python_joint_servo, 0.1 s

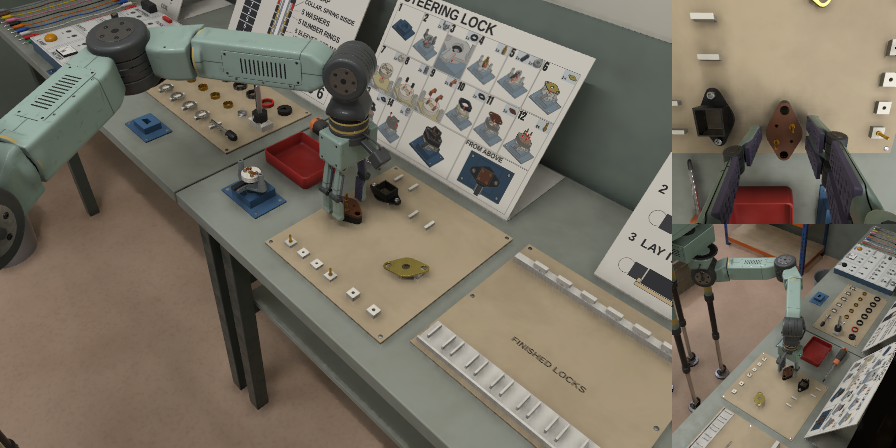R joints -27 98 88 92 81 91 31, 740 -185 34, -1 0 -100, -99 11 1, 52. Torso joints 600. Base. Camera 154 -678 682, 55 49 -68, 66 -75 0
arm.servo_j([-0.465, 1.716, 1.542, 1.600, 1.416, 1.594, 0.543])
arm.gripper.move(0.052)
torso.move(0.600)
base.move(0.000, 0.000, 0.000)

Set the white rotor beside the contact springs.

arm.servo_j([-0.474, 1.754, 1.505, 1.595, 1.377, 1.631, 0.549])
